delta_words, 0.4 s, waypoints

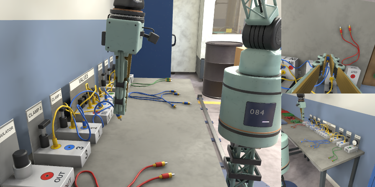R -61 239 620, -11 99 2, -11 1 -99, 12. Camera 1249, 0 31 95, 100 1 0

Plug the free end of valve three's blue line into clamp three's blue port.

R left 80 down 49 near 37 tipaway 2 cw 1 tipleft 24 close 11
